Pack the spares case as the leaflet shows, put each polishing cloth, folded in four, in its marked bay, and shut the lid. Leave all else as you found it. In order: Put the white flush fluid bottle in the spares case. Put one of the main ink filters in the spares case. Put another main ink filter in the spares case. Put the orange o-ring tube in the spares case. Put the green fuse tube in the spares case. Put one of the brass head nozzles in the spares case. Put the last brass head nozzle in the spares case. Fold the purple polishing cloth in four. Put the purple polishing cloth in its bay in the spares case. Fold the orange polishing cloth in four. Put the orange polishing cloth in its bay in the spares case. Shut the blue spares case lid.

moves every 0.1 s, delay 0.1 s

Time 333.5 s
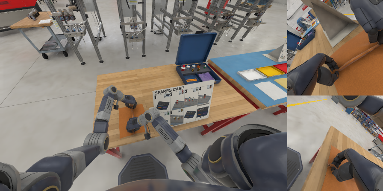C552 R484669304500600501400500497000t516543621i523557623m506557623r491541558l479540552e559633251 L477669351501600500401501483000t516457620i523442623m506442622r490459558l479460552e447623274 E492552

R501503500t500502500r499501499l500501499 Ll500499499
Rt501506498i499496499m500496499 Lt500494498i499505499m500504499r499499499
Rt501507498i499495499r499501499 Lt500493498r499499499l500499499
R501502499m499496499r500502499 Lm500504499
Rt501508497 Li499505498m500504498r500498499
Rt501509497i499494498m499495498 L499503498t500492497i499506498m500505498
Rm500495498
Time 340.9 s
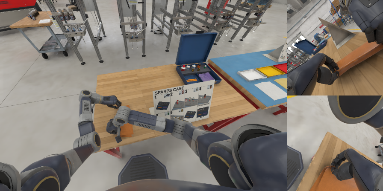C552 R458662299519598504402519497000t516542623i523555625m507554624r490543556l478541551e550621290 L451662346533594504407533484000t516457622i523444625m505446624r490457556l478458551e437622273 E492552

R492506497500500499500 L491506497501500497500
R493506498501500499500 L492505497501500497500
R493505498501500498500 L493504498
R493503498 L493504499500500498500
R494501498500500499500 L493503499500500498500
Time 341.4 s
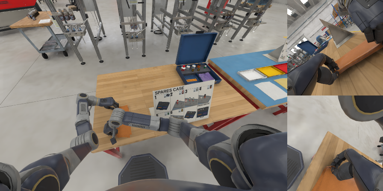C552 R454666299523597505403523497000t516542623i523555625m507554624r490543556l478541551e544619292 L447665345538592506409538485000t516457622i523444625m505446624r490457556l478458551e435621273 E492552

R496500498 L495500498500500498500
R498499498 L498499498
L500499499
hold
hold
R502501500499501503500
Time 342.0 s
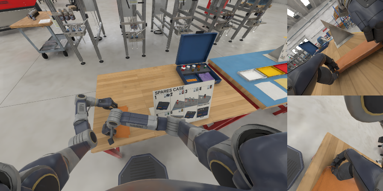C552 R452666298523597504403524497000t515542623i523555625m507554624r490543556l478541551e542618293 L445666345540591506410541485000t516457622i523444625m505446624r490457556l478458551e433620274 E492552

R502502501497501509500
R503502501497500514500
R504502501498500516500
R504502499499500516500
R503501499500500515500
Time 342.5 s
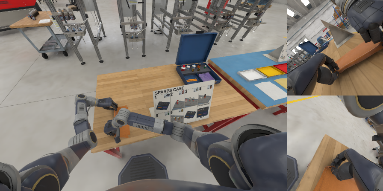C552 R452667299505600500400505497000t516542623i523555625m507554624r490543556l478541551e550624286 L445666345540591506410540484000t516457622i523444625m505446624r490457556l478458551e433620274 E492552

R501500499500500512500t501510496i499494498m499495497r500499501
R499499499500500509500t500502499i500500499m499500499r500498503l500499501
R498498499500500508500t500493501i500505500m500506500r500497508l501498505
R497498500500500507500t500489502i500508501m500509501r500499505l501498508e505502495
R496498499500500506500t500481502i500514501m500515501r500500503
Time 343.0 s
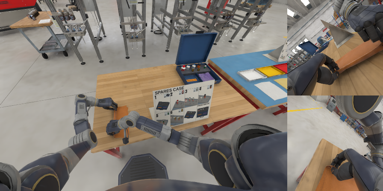C552 R451667299483599500401483497000t515541622i523556624m506556624r490541559l478540553e557629275 L445666345540591506410540484000t516457622i523444625m505446624r490457556l478458551e433620275 E492552

R496498499500500505500t500487501m500511501r500500502
R496499498500500505500i500506500m500506500
R496499499t500499500r500500502
R496499499r500500502
R495498499
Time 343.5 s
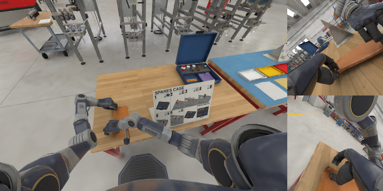C552 R448666299475597500403475497031t515524624i523569625m506570625r490541564l479539559e558629274 L444666345540591506410540485000t516457622i523444625m505446624r490457556l478458551e433620275 E492552

R495498499500500501500
R495499499
R495500499
R495501499
R495500498
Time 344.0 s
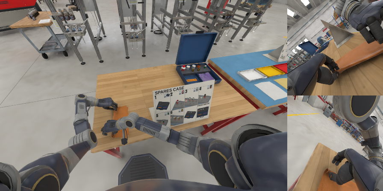C552 R445666299474597500404474497030t515524624i523569625m506570625r490540566l479539559e556628276 L445666345540591506410540485000t516457622i523444625m505446624r490457556l478458551e433620275 E492552

R496499498
R497500499
R498500499
hold
hold
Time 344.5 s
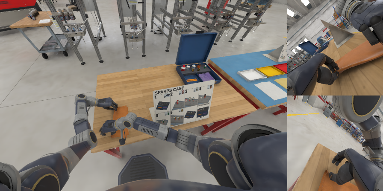C552 R442666298474597500404474497030t515524624i523569625m506570625r490540566l479539559e554628278 L445666345540591506410540485000t516457622i523444625m505446624r490457556l478458551e433620274 E492552

R501498498
R500496498499500500500 L501499500t500494497i499504498m500503498r500501502l500501501
R501494499499500499500 L501498500t499507501i500495500m501493501r500501503l500501503
R502492500500500498500 L500497500t499516502i500488501m501486502r500502508l501503506
R503490500501500498500 L498494499t499518502i500487501m501486502r500501505l501501505
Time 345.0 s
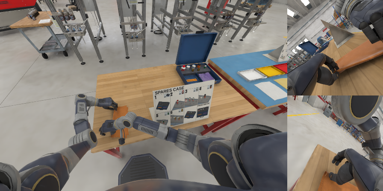C552 R443664298475597499403475497030t515524624i523569625m506570625r490540566l479539559e554627279 L445666345540591506410540485003t516460622i523442625m506443624r490458558l478459553e433620275 E492552

R504488500500500498500 L496490498t499512501i500492500
R506487501500500496500 L496485498500500504500r500500502l500500502
R509486503500500496500 L496481498499500509500t500501500
R511488504500500496500 L498478499498500512500r500500502l500500502
R513489505500500495500 L501477500498500513500
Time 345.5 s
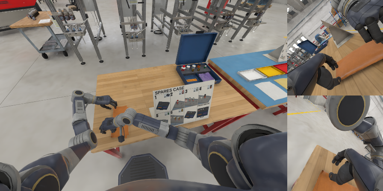C552 R446658299481598499402481497030t515524624i523569625m506570625r490540566l479539559e554626281 L442658345532595505407532484029t515475624i523432625m507431626r490459564l478461558e433621274 E492552

R514491506500500495500 L504478500498500514500r500501501l501500501
R513492506500500496500 L505481499498500513500r500501501
R508495503 L504488499499500507500
R503498500500500499500
L500499499500500500500
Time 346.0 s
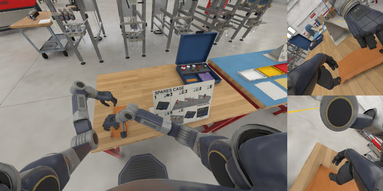C552 R451654302487599499401487497030t515524624i523569625m506570625r490540566l479539559e555625283 L442650345513599502402513483029t515475624i523432625m507431626r490460566l479461559e435621274 E492552

hold
Rt500496500i500504500m500504500 L499499499t500501500i500499500m500499499
R504499500501503499500t500491500i500508500m500508500 L493497496500498500500
R507498501501505499500t500492500 L485494493500495500500m500499500
R508498500500506499500 L482494490500494500500
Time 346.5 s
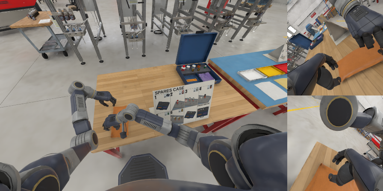C552 R452654302489599500401489500042t515519625i523575625m506575625r490540566l479539559e555625283 L440649344513599502403513481030t515476624i523431625m507430625r490460566l479461559e434621274 E492552

R508498501500507499500 L482494489500494500500
R508498502500507499500 L482494489500494500500
R507498502500506499500 L483494489500494500500
R506499502500506499500 L484494489500494500500
R506499502500506499500 L485494488500494500500
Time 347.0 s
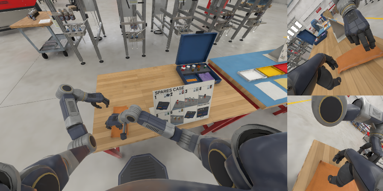C552 R456653304490600501401490512047t515516624i523577625m506578625r490540566l479539559e557627278 L429646338513599504406513469031t515476624i523431625m507430625r490460566l479461559e432623270 E492552

R506498502500506499500e503501497 L486495488500494500500
R505498502501506499500e502500498 L487496488500494500500
R504499503501506499500e500501498 L487495488500494500500
R503500503500507499500e499501498 L488495487500494499500
R502500502500507499500 L489494486501492499500
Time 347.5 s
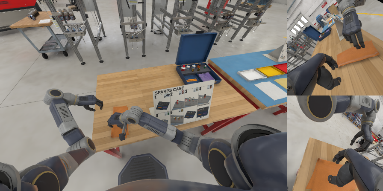C552 R459653306492600503403492524047t515516624i523577625m506578625r490540566l479539559e558628276 L421643332513599506410514459031t515476624i523431625m507430625r490460566l479461559e432624267 E492552

R502499502500507499500 L490494485501490499500
R502499502500508499500 L490496484502490498500
R502500503500510499500 L490497483502490498500
R502500504500512500500 L490497482502490498500
R501500505500512500500 L491498481502490498500
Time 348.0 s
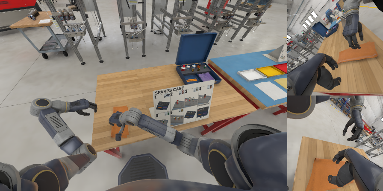C552 R459653308495600503408494540047t515516624i523577625m506578625r490540566l479539559e557629275 L415641324514598511420518443031t515476624i523431625m507430625r490460566l479461559e434628260 E492552

R501501505499511499500 L492498481502490498500
R501502506499511499500 L492498481502490498500
R500501506500512499500 L494498480502490498500
R501500506500512499500 L495498479501489498500
R501500507500511500500 L496497480501489498500
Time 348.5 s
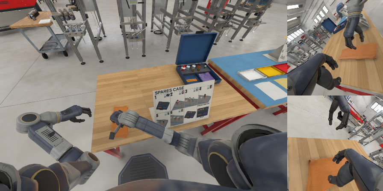C552 R459654311497600503420496560047t515516624i523577625m506578625r490540566l479539559e554629275 L411641314515597518433524429031t515476624i523431625m507430625r490460566l479461559e438631252 E492552

R501501507500511500500 L497497480502490498500
R501501506500512499500 L497498480502490498500
R500501506500512499500 L497499481502490498500
R499502505500511499500 L499499482502490498500
R499502505499511499500 L500498483502490498500
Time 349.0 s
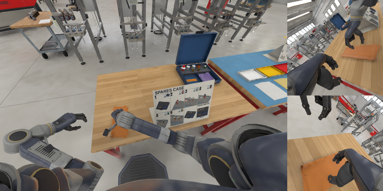C552 R459655315499600503435497576047t515516624i523577625m506578625r490540566l479539559e551628277 L408640304515596525450529418031t515476624i523431625m507430625r490460566l479461559e444633244 E492552

R500502504499512500500 L501498483502490498500
R500502504500512500500 L501498482502491499500
R500502504500511500500 L501498482503492500500
R500503504500511500500 L501499482503492499500
R500503504500511500500 L502499483502492499500
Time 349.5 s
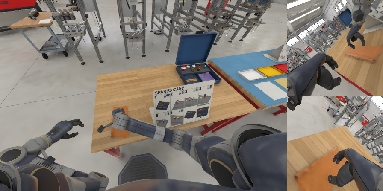C552 R459656318500600502453498588047t515516624i523577625m506578625r490540566l479539559e547627279 L408639295512594532466534412031t515476624i523431625m507430625r490460566l479461559e452633235 E492552

R501503504500512500500 L502498485502491499500
R500504504500512500500 L503498485503491499500
R499505503500511500500 L503499484503491500500
R500505504500511500500 L502500483503491500500
R500505504500511500500 L502500483503492499500
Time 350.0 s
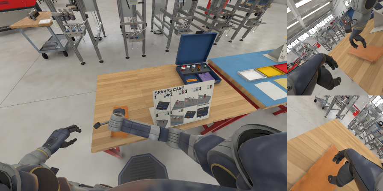C552 R458659321500600501474499596047t515516624i523577625m506578625r490540566l479539559e542626281 L409638287507592538482539410031t515476624i523431625m507430625r490460566l479461559e462631226 E492552

R499505504500511500500 L503499483502492499500
R499504504500511500500 L503499485502492500500
R500502502500507500500 L502499491502495500500
hold
hold
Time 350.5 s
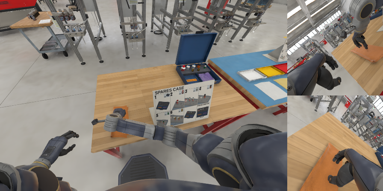C552 R458661323501600501491499600047t515516624i523577625m506578625r490540566l479539559e537624283 L409638280503591542493542410031t515476624i523431625m507430625r490460566l479461559e472628220 E492552

hold
R501507499499500500500e502500502
R502513499e504501501
R502512500499500500500 L501499499
R502508499
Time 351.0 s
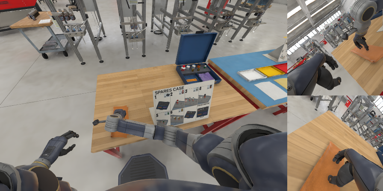C552 R458665323501600500491500600047t515516624i523577625m506578625r490540566l479539559e538624283 L409638280503591542493542410031t515476624i523431625m507430625r490460566l479461559e472628220 E492552

hold
hold
hold
R501501500
R501502500
R501503499
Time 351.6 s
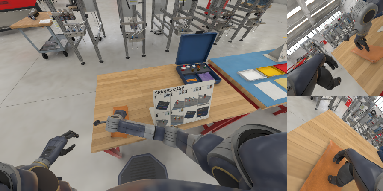C552 R458667323501600499491501600047t515516624i523577625m506578625r490540566l479539559e538624283 L409638280503591542493542410031t515476624i523431625m507430625r490460566l479461559e472628220 E492552

R500503499
R500503499
R501503499
R501504499
R501504499
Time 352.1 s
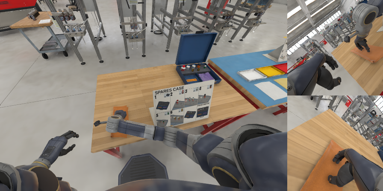C552 R458668323500600500491500600047t515516624i523577625m506577625r490540566l479539559e538625282 L409638280503591542493542410031t515476624i523431625m507430625r490460566l479461559e472628220 E492552

Ri501501500
hold
Ri501502500m501501501
Rt500501500
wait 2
Rt500505500i500496500m500496500
hold
Rt500508500i500493500m500493500
R502503499t501507499i499498500m500498500
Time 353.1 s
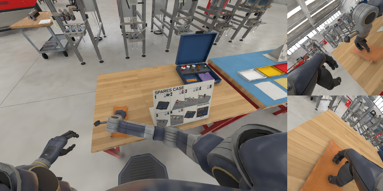C552 R458668323500600500490500600043t515517624i524575625m507575625r490540566l479539559e538625283 L409638280503591542493542410031t515476624i523431625m507430625r490460566l479461559e472628220 E492552

R502503499t501514498i499495500m499495499r500500497l500500498
R502503499500500500500t502518496i499492499m499493498
Rm500492498r500500497l501500497
R502503498t501510498i500493499m500494499r500500497
R501503498t500506499i500494499m500495499l501501498
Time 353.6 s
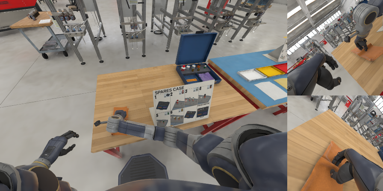C552 R458668323500600500490500600015t516536621i523566624m506566623r490540563l479539557e538625282 L409638280503591542493542410031t515476624i523431625m507430625r490460566l479461559e472628220 E492552

Ri500495499m500496500r500500497l500500498
R501503498t500504499i500495499m500496499l500500498
R501503498t500504499i500496500m500496500r500501497l500500498
Rl500501498
R502504498t500504499i499497500m500497500r499501498l500501498
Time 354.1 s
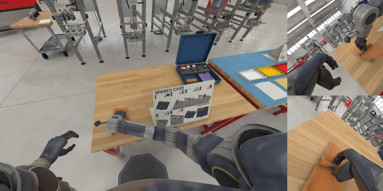C552 R458669323500600500490500600002t517542620i523559623m506559622r491541559l479540554e538625282 L409638280503591542493542410031t515476624i523431625m507430625r490460566l479461559e472628220 E492552

Rt500505499i499496500m500497500r499501498
Rl500501499
R502504497t500506498i500496499m500496499r500501499l500501499
R502504497t500507498i500495499m500496499r500501499
hold
Rr500501500
Rt500508497i499494498m499495498
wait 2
R501501497
R501498497
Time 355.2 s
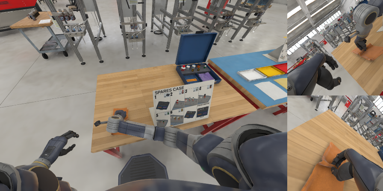C552 R458668323500600500490500600000t516542622i523557624m506556624r490543556l478542551e538625282 L409638280503591542493542410031t515476624i523431625m507430625r490460566l479461559e472628220 E492552

R501496499
R501493500t501509497
R501489499
R501487499
R501486499m500495498
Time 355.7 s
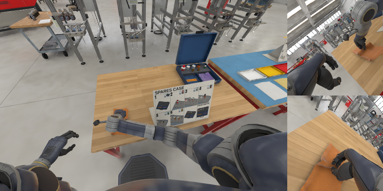C552 R458665322500600500490500600000t516542622i523557624m505555623r490543556l478542551e538625283 L409638280503591542493542410031t515476624i523431625m507430625r490460566l479461559e472628220 E492552

R501485499
R501485499
R501484500i499494498
R501483500
R500482500
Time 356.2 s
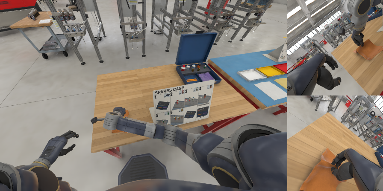C552 R458657323500600500490500600000t516542622i523557624m506555624r490543556l478542551e537624284 L409638280503591542493542410031t515476624i523431625m507430625r490460566l479461559e472628220 E492552

R500482500
R500483499
R500483498
R500484499
R499485499
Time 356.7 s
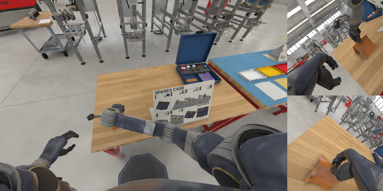C552 R458647323500600500490500600000t516542622i523557624m506555624r490543556l478542551e535622286 L409638280503591542493542410031t515476624i523431625m507430625r490460566l479461559e472628220 E492552

R500486499
R501488499
R501490499
hold
R501498499
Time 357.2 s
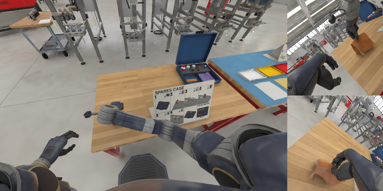C552 R457641322500600500490500600000t516542622i523557624m506555624r490543556l478542551e533620288 L409638280503591542493542410031t515476624i523431625m507430625r490460566l479461559e472628220 E492552

hold
hold
hold
hold
hold
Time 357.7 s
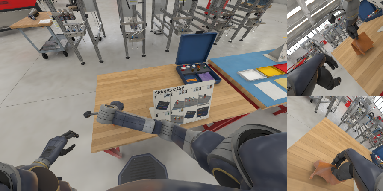C552 R457641322500600500490500600000t516542622i523557624m506555624r490543556l478542551e532620289 L409638280503591542493542410031t515476624i523431625m507430625r490460566l479461559e472628220 E492552

hold
hold
hold
hold
hold
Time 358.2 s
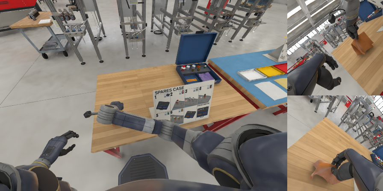C552 R458641322500600500490500600000t516542622i523557624m506555624r490543556l478542551e533620289 L409638280503591542493542410031t515476624i523431625m507430625r490460566l479461559e472628220 E492552

hold
hold
hold
hold
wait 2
R505496495501500500500
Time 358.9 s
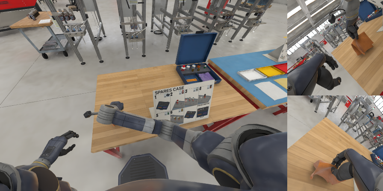C552 R458641322500600500490500600000t516542622i523557624m506555624r490543556l478542551e533620289 L409638280503591542493542410031t515476624i523431625m507430625r490460566l479461559e472628220 E492552

R509492490503500500500e506502499
R510491487504500501500
R510492487503500501500
R513494488503501500500
R515496488503501500500
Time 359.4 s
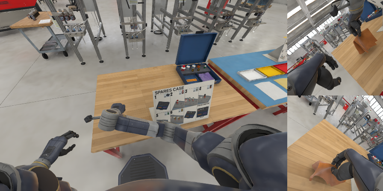C552 R462638317499600505491495599000t516542622i523557624m506555624r490543556l478542551e535621287 L409638280503591542493542410031t515476624i523431625m507430625r490460566l479461559e472628220 E492552

R516498486503501500500
R516498486503501500500
R516499486502501500500
R517499486502501500500
R518499485502501500500
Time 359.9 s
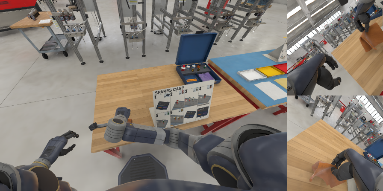C552 R470637311499600510493490599000t516542622i523557624m506555624r490543556l478542551e541626281 L409638280503591542493542410031t515476624i523431625m507430625r490460566l479461559e472628220 E492552

R519500484502501500500
R520501484503501500500
R521501484503501500500
R522500483502501499500
R522500482502501499500
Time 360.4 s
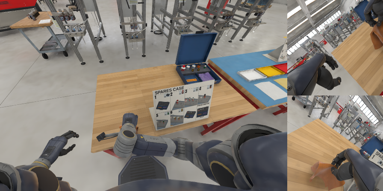C552 R481637302499599515494485599000t516542622i523557624m506555624r490543556l478542551e549631270 L409638280503591542493542410031t515476624i523431625m507430625r490460566l479461559e472628220 E492552

R523501482502502500500
R523502484502501500500
R515501490502501500500
hold
hold
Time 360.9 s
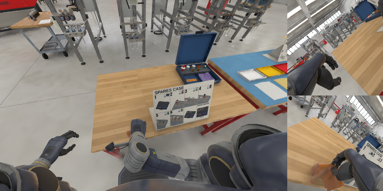C552 R491637296499598518497482598000t516542622i523557624m506555624r490543556l478542551e557633248 L409638280503591542493542410031t515476624i523431625m507430625r490460566l479461559e472628221 E492552

hold
hold
hold
hold
R501500499
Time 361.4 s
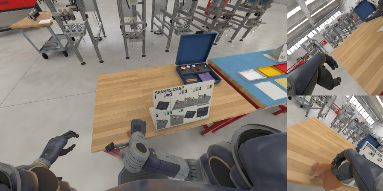C552 R491637296500598518497482598000t516542622i523557624m506555624r490543556l478542551e557633248 L409638280503591542493542410031t515476624i523431625m507430625r490460566l479461559e472628220 E492552

hold
B499499500
B493493500
B482483499
B472474499
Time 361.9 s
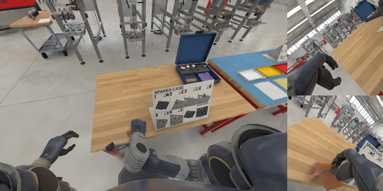C553 R492638295500598517497483598000t516542622i523557624m506555624r490543556l478542551e558633247 L410638280504591542493542410031t515476624i523431625m507430625r490460566l479461559e473628220 E492552

B467469499
B467469499
B474476499
L497502503 B486487500
B497494500
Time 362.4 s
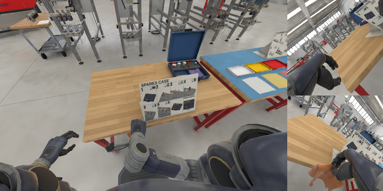C552 R490637296499598518497482598000t516542622i523557624m506555624r490543556l478542551e554633250 L408637281503590543493543410031t515476624i523431625m507430625r490460566l479461559e469628223 E492552

B502491500
B502481500
B501470499
B501460499
B501452499
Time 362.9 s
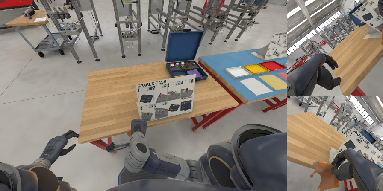C552 R492637296500598518497482598000t516542622i523557624m506555624r490543556l478542551e557633246 L410638280504591542493542410031t515476624i523431625m507430625r490460566l479461559e472628219 E492552

B501445498
B501441498
B501437499
B502434499
B502433498
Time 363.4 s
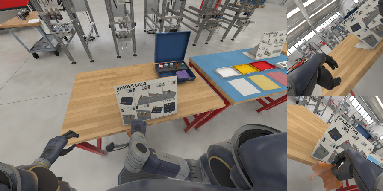C552 R491637296500598518497482598000t516542622i523557624m506555624r490543556l478542551e555633246 L410638280504591542493542410031t515476624i523431625m507430625r490460566l479461559e469628219 E492552

B501434498
B501437498
B502441498
B502446498
B501452499
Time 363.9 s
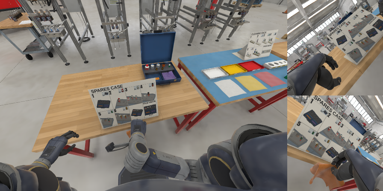C552 R491637296499598518497482598000t516542622i523557624m506555624r490543556l478542551e554633247 L409638280503591542493542410031t515476624i523431625m507430625r490460566l479461559e468628220 E492552

B501460499
B501469499
B500479500
B500489500
hold
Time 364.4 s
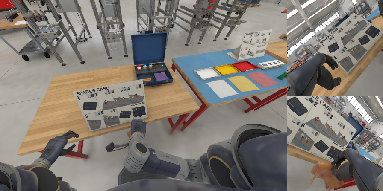C552 R490637295499598518497482598000t516542622i523557624m506555624r490543556l478542551e556633247 L409638280503591542493542410031t515476624i523431625m507430625r490460566l479461559e470628220 E492552

hold
hold
hold
hold
hold
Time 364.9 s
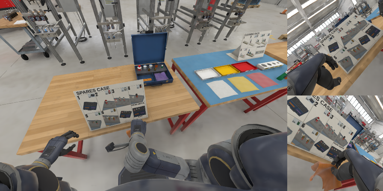C552 R491637296500598518497482598000t516542622i523557624m506555624r490543556l478542551e558633247 L409638280503591542493542410031t515476624i523431625m507430625r490460566l479461559e472628220 E492552

hold
hold
hold
hold
hold
